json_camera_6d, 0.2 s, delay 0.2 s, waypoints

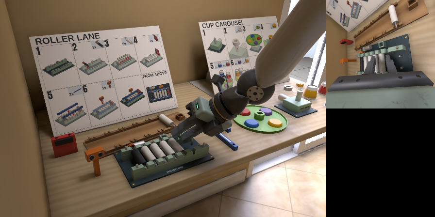R 46 67 658, -67 51 54, 73 33 60, 27. Base. Camera 425, 1 -88 -47
{"arm": {"position": [0.046, 0.067, 0.658], "rotation": [-0.130, -0.796, 0.591, 0.729, 0.327, 0.601], "gripper": 0.027}, "base": [0.000, 0.000, 0.000]}

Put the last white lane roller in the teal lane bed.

{"arm": {"position": [0.030, -0.001, 0.747], "rotation": [-0.303, -0.820, 0.486, 0.799, 0.059, 0.598], "gripper": 0.032}, "base": [0.000, -0.001, 0.000]}
